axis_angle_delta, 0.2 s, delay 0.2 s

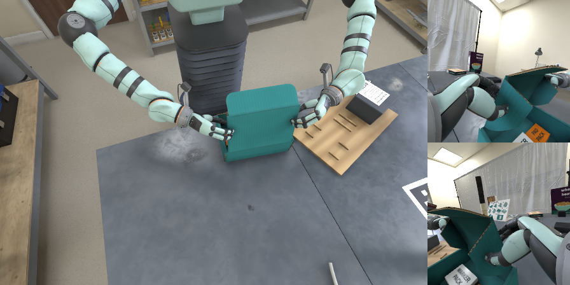R 588 -61 921, -3 87 -49, 94 18 27, 36, tips 13 15 104, 18 64 105, 3 63 105. L 601 145 921, -15 -86 -48, -91 31 -27, 17, tips 13 -28 102, 18 -58 105, 4 -57 104. Base. Camera 928 -170 1483, -47 9 -88, 22 97 -2

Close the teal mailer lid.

right position: -0.1 0.1 -0.2; rotation: -0.07 -1.00 0.03 1.0; gripper: 1.5; thumb: 0.1 1.4 -0.2; index: 0.0 -1.0 -0.1; middle: 0.0 -0.5 -0.1
left position: -0.1 0.0 -0.3; rotation: -0.42 -0.90 -0.09 0.6; gripper: 2.1; thumb: -0.1 0.6 0.1; index: 0.0 0.2 0.0; middle: 0.0 0.1 0.1
base: 0.0 0.0 0.0
